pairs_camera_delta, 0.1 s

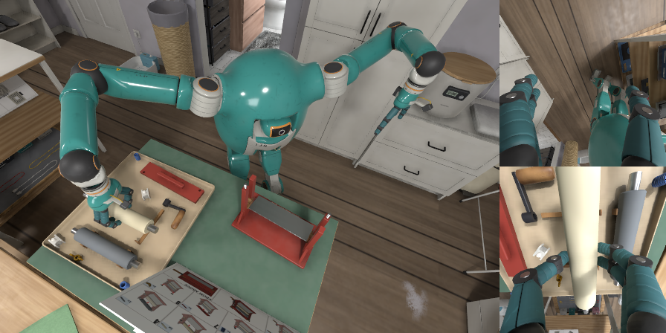R -384 137 707, -5 59 81, -41 72 -55, 37, tips 0 -27 145, 12 27 146, -12 27 146. L 524 -167 893, -5 58 81, -76 51 -41, 126, tips 0 75 145, 12 -74 147, -12 -74 147. Base. Camera 782, 5 -58 -81

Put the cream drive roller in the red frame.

R: position x=+25 y=-26 z=-19 rotation rx=+0.2 ry=+0.0 rz=+0.0 grip=-15 thumb thumb_x=+0 thumb_y=+30 thumb_z=-12 index index_x=+0 index_y=-23 index_z=-8 middle middle_x=+0 middle_y=-23 middle_z=-8 | L: position x=+0 y=+0 z=+0 | base forward=+0 left=+0 turn_left=+0.0
